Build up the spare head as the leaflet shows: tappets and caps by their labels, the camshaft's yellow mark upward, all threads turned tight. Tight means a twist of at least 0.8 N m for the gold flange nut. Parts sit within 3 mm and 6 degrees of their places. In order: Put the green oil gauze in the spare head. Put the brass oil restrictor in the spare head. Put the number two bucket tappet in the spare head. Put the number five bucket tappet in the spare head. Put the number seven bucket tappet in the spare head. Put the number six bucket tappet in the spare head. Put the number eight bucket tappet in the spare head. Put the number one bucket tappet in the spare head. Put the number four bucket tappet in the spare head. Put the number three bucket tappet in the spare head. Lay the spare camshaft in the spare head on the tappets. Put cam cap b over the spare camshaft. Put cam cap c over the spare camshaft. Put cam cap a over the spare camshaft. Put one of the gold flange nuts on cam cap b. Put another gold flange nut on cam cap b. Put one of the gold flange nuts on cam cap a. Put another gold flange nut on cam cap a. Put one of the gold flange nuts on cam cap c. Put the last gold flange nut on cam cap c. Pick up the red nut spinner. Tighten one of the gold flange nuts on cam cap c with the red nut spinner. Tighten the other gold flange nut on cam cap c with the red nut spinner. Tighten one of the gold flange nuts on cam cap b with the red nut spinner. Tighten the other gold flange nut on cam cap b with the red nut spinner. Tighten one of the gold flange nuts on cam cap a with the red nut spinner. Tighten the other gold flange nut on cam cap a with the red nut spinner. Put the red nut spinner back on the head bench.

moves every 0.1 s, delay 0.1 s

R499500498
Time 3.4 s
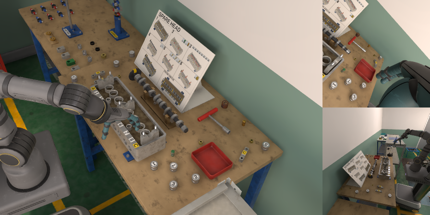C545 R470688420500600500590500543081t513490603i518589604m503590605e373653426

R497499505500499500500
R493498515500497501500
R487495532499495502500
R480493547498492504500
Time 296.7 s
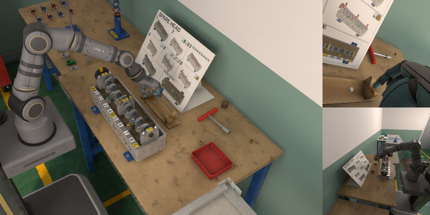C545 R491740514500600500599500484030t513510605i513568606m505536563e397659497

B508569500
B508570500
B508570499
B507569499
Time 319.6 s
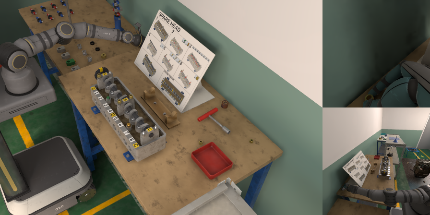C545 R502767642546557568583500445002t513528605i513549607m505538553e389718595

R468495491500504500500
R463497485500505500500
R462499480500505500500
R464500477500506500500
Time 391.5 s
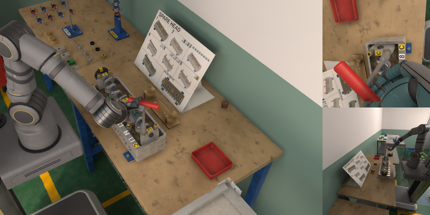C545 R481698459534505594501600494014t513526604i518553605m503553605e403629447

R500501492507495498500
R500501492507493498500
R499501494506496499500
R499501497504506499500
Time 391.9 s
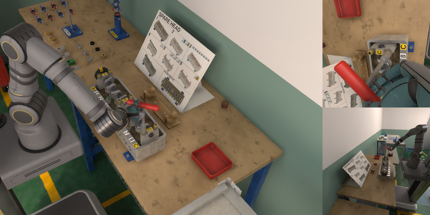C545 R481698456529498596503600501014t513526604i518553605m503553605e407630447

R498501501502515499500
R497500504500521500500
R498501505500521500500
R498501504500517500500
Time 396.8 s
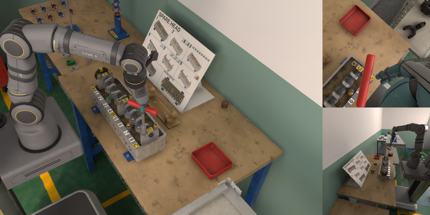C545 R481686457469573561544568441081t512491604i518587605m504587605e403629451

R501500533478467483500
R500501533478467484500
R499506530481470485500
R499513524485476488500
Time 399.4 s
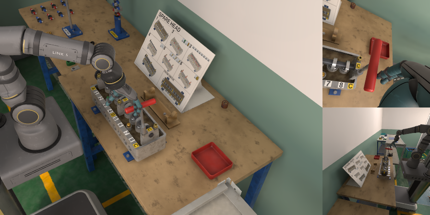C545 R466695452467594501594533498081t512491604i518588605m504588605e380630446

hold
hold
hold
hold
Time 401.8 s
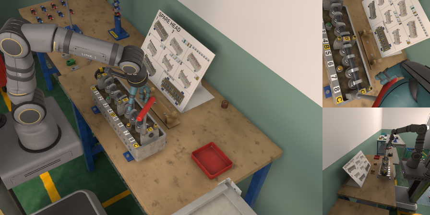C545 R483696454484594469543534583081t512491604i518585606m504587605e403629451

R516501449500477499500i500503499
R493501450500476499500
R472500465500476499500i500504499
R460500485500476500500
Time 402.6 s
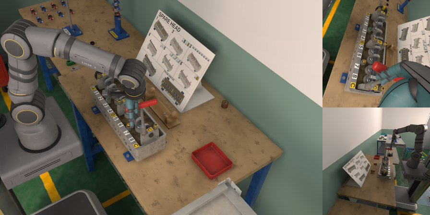C545 R477696444503594466494534594081t512491604i517588605m503587605e405630451

R540501539500477501500i501500500
R554501522500477500500i500499500
R556501497500477500500
R548501475500477500500
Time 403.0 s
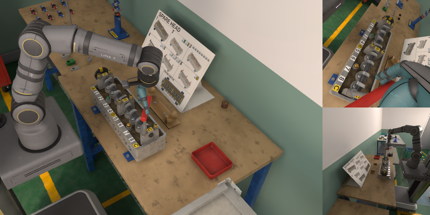C545 R491696453510594468471534589081t512491604i518585606m504588605e420634455

R528501459500477499500
R506501453500477499500i500503499
R482501462500477499500i500504499
R464500479500476500500i501504499
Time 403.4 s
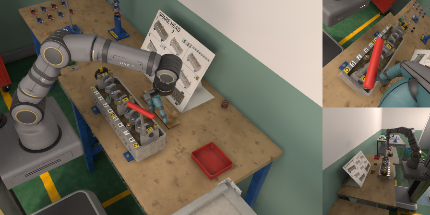C545 R497696442517594471452534581081t512491604i517584606m504588605e428639453

R458500505500476500500i501504499
R462499527500477500500
R479500546500477500500
R497500554499478500500i500499500
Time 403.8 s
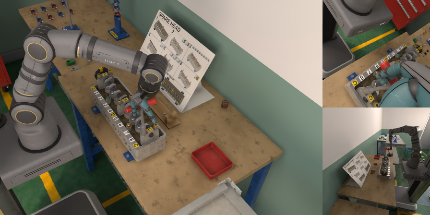C545 R485696445526594477431534564081t512491604i518589604m504587605e417633452

R510500547499482501500
R514501532500487502500
R510504516504493505500
R503509503507497510500
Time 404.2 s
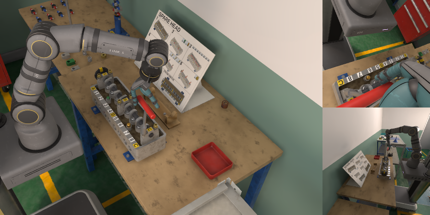C545 R488697457528594481421534552081t512491604i518584606m504588605e419634455

R498514496510499515500
R495517493512500518500
R495517493512500519500
R495516494511500518500
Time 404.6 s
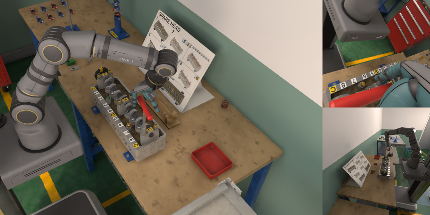C545 R487702457511599494416513553081t512491604i518584606m504588605e429639454

R497511495
R498506497504500507500
R499502499
hold
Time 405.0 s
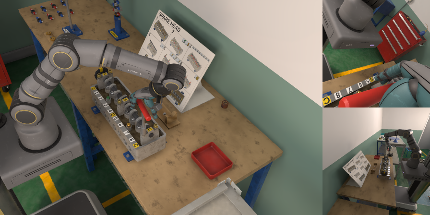C545 R485704456500600500416500554081t512491604i518584606m504588605e433642453

hold
hold
R500500500500514500500
R500500500500528500500
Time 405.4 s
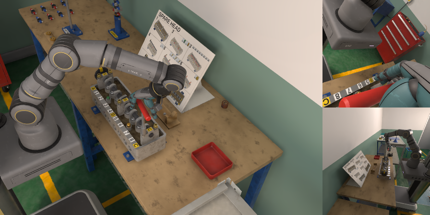C545 R485704456500600500416500554081t512491604i518584606m504588605e433642453

R500500500500545500500
R500500500500556500500
R500499500500563500500
R501499500500566500500
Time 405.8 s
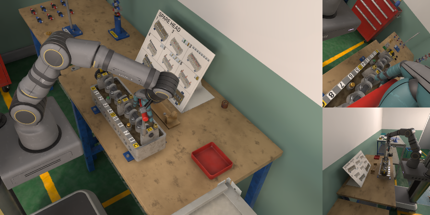C545 R485705456500600500457500590081t512491604i518584606m504588605e426637451

R501499500501567500500
R501499499501568500500
R500499500501567500500
R500499500501565500500
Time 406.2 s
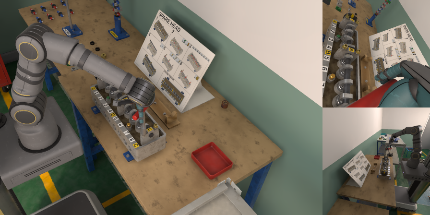C545 R486705456500600500520500598081t512491604i518584606m504588605e415632450

R500499500501555500500
R500499500501545500500
R501499500500536500500
R501500500500531500500
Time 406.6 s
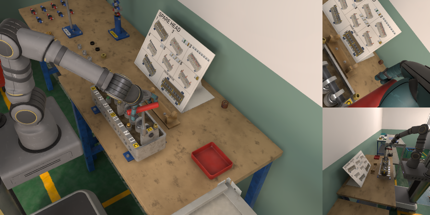C545 R485704456500600500571500570081t512491604i518585606m504588605e399629449

R501500500500529499500
R501500500500528499500
R501500500500528500500
R501499500500529500500m499499500
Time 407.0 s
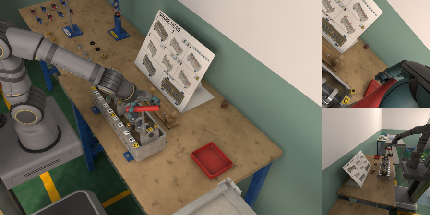C545 R485705456500600500591500541081t511491603i518585606m505589605e391629449

R501499500500529500500
R501499499500530500500t503501501m497496501
R501499499500530500500t505502501m497495501
R500500499500530500500t508503501m496494501
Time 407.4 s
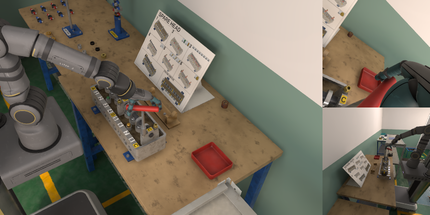C545 R486704456500600500599500512081t506488602i519585606m505592604e387629451

R500500500500525500500i498501500m498495502
R500500500500520499500t508513505i497495501m499493502
R500500500500516499500t509520507i497490502m499490502
R500500500500514499500t510518507i496492502
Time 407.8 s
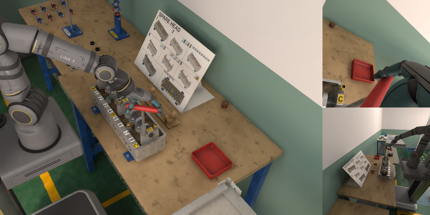C545 R485704456500600500600500493081t501488601i522583606m504594604e386629454

R500501499500514500500t512512505i496497501m500491502
R500501499500514500500t514506504i495500500m500493502
R499501499500514500500t515502504i495500500m499494502
R500500500500497500500i494500500
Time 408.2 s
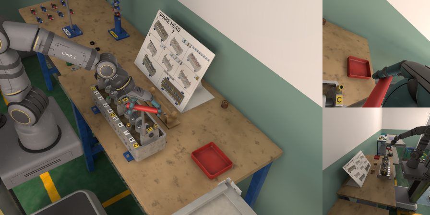C545 R486704456500600500598500481081t496494602i524583606m504593604e387629456

hold
hold
hold
hold
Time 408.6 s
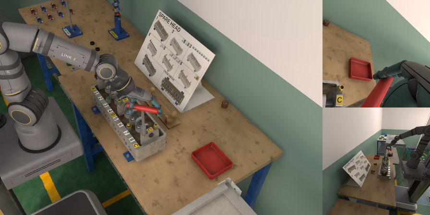C545 R486704456500600500599500488080t501495603i522583606m502592605e386629455

R500500501500505500500t512499502i496501500m501496501
R500500501500508500500t512498501i496502499
R500500501500509500500t512498501
R500500500500509500500i496503499
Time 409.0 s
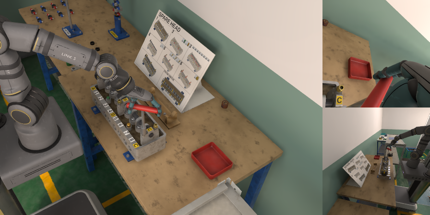C545 R486704456500600501599500486081t499493602i522583606m502592605e387629455

R499500500t514498502m501497501
hold
Rt515497502
hold
hold
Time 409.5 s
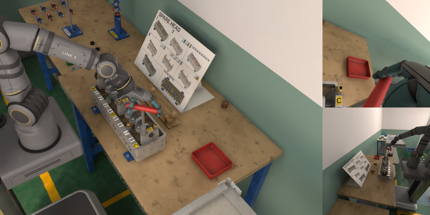C545 R486704456501600501598500482081t497491601i523583606m503593605e387629455

R499499500500492501500t515504504i495500500m500495501
R499499500500479501500t515511505i495496501m500492501
R499497500500464501500t514519506i495491502m500490502
R500496500500455500500t510520505i496489502m501489502
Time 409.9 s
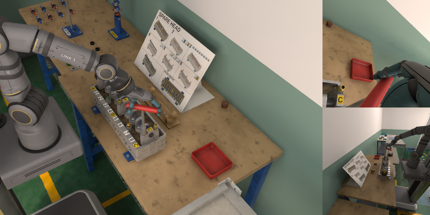C545 R486704456499600501600501501075t505497605i520581607m502590605e387629453

R500495500500448500500t507518503i497489501m501489501
R501493499501440499500
R502491499501440499500t503507500i499496499
R503492500501455498500t502505499i500497499m500497499
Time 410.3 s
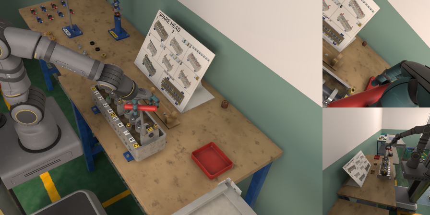C545 R485702456498600500582502557047t512515608i517570608m503579606e394628449

Rm500497499
Rt500480497i501511498m500499499
R501499500t500485498i500506499m500494500
R501500500501499500500t500493498i500499498m500489500
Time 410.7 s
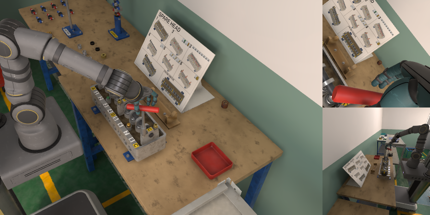C545 R486701456499600500568500574057t513506606i518575606m503577605e398629449

R501500500t500504499i500493499m500488500
Rt500508499i500491499m500489500
Rt500510500i500495500m500495500
Rt500504500i500495500m500497500
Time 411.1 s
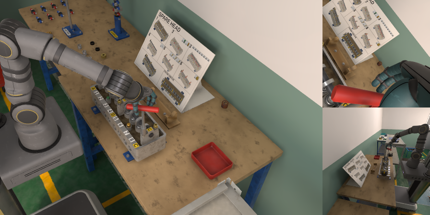C545 R486701456499600501567500574043t513510605i518567605m503564605e398629449

Rt500504500i500496500
R501500500500498500500t500504500i500495500m500497500
R500499500499482500500i500495500m500495500
R499499500499463499500t500505500i500495500m500495500
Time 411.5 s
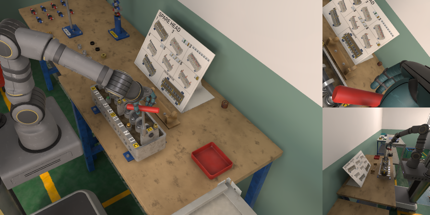C545 R486701456499600501567500575033t513516605i517561605m503562605e398629449

R498499500499449499500t500505500i500495500m500495500
R498499500500447500500t500505500i500495500m500495500
R499499500501460500500t499505500i500495500m500494500
R499499500501476501500t499505500i500495500m500494500
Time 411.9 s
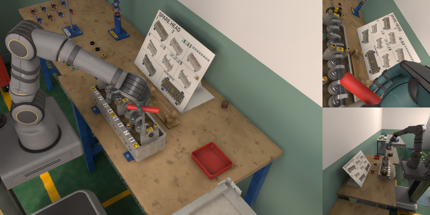C545 R485700456500600499523501597022t513521605i517555605m503556606e409630450

Rt500505500i500495500m500494500
Rt500501500i500497500m500496500
Rt500506498i500497499m500499499
Rt500509497i500497498m500499498
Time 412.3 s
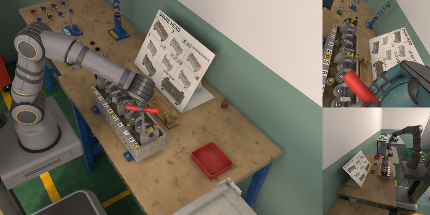C545 R485700456500600500508500600017t513522605i518552606m503551606e414632451

R501500500
Rt500510498i500495499m500496499
Ri500494499m500495499
hold
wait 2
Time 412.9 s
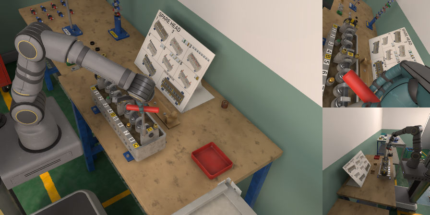C545 R485700456499600500508500600015t513524605i518552605m503552606e414632451

hold
Rt501511497i499493498m501495498
Rt502517495i499490497m501493497
Rt502520494i499488496m501492497
R500498500t502520493
R500492500
R501485500501500499500
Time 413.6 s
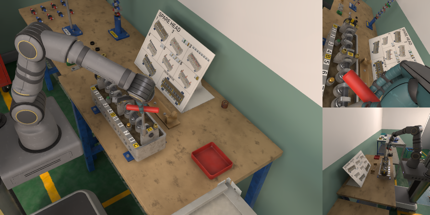C545 R485700456499600500509500600014t513525605i517552605m504551606e414632451

R504480497505500499500
R507480495510501499500
R513485490516501499500
R518492487520502499500
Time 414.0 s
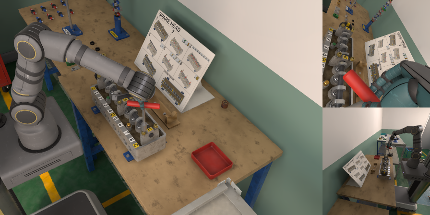C545 R486695455501600506509494599014t513525605i517552605m504551606e414632450

R522498484522502498500
R522503484521502498500
R517508488517501498500
R512510492512501499500
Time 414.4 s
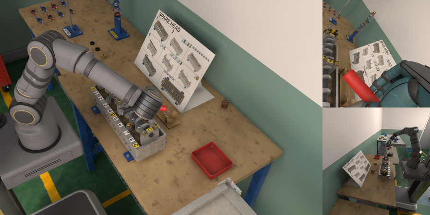C545 R493694451503595530510469595014t513525605i517552605m504551606e425637446

R506509496
hold
hold
hold
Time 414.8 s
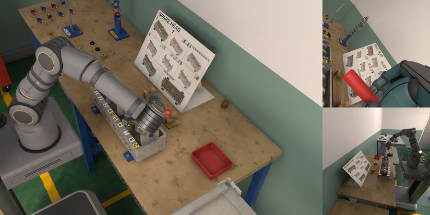C545 R494696450504593536511464593014t513525605i517552605m504551606e428639445

hold
R501499500501497499500
R501499500501495498500
R501499500502493497500
R501500501502493497500
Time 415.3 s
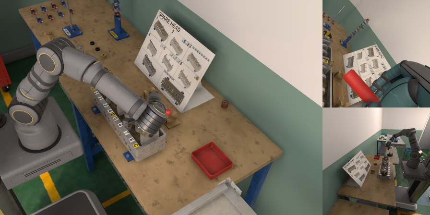C545 R494696450504593537508463593014t513525605i517552605m504551606e429639445

R501503501502494497500
R501505501
R501506501
R500504501500500500500
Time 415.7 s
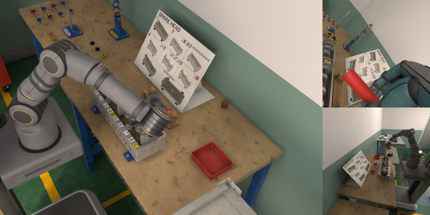C545 R495698450504592539501461592014t513525605i517552605m504551606e431641444

R500503502
R500502503
R501501504
R501500505
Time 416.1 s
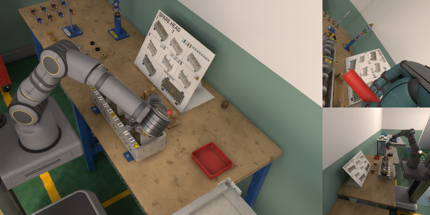C545 R495699450504592538501462592014t513525605i517552605m504551606e431641444

R501499507498500500500
R500498508496500500500
R500497511492500500500
R501496513490500501500
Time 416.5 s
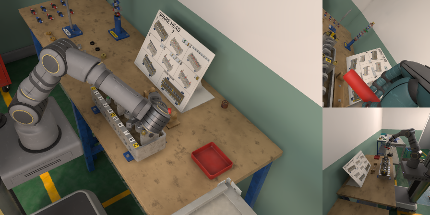C545 R495699452504593536501464593014t513525605i517552606m504551606e430640445

R501496515488500501500
R501496516487500501500t501518494i500487495m500492496
R501496517486500500500
R501496518486500500500
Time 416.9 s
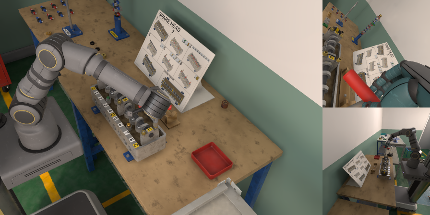C545 R495698457503598522501478598014t513525605i518551605m504551606e427638449

R501497518486500501500
R501498516487499501500
R501499513489495501500
R501499510491493500500
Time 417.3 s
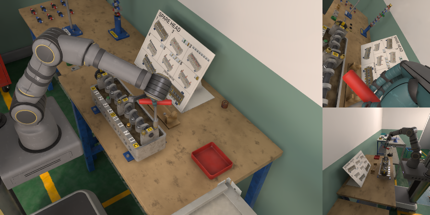C545 R495697461502600509501491600014t513525605i518551605m504551606e424637452

R501500507495499500500
R501500504497510500500
R500500501499518500500
R500500500500521500500
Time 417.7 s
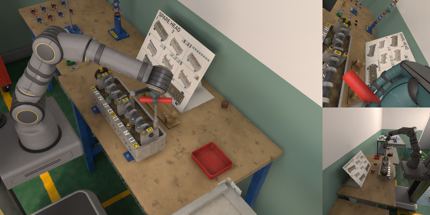C545 R496698463501600503502497600014t513525605i518551605m504551606e424636453

R500500500500518500500
R500501500500514500500
R501501500500509500500
R501501500
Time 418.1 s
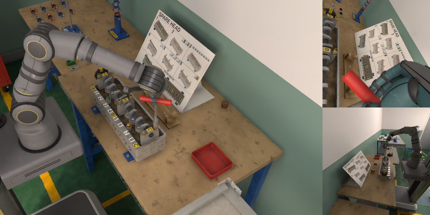C545 R496698463502600502521498598014t512525605i518551605m504551606e419634453

hold
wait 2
R500501500t502514496i499491497m500494498
Rt500505499i500497499m500498499
Rt500499500i500501500m500501500
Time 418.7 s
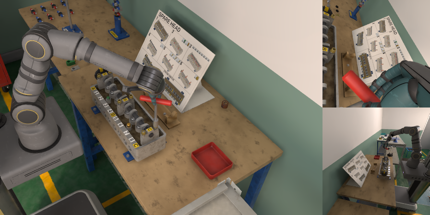C545 R496698463502600502524498597014t512525605i518551605m503551606e418633453

Rt500499500i500501500m500501500
Rt500499500i500502500m500502500
Rt500498500i500502500m500502500
Rt500495500i500506500m500507500
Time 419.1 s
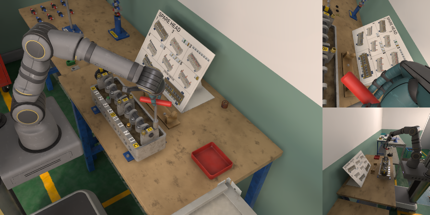C545 R496698463502600502524497597018t512522605i518553605m503553606e418633453

Rt500490500i500511500m500511500
Rt501486500i500515500m500515500
Rt501483500i500517500m500517500
Rt500482499i500518499m500518499
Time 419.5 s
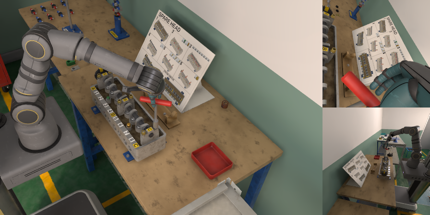C545 R496698463502600502524497597041t512512605i518566606m503566606e418633453

Rt500482498i500518499m500518499
Rt500487499m500513500
Rm500508500
Ri500503500
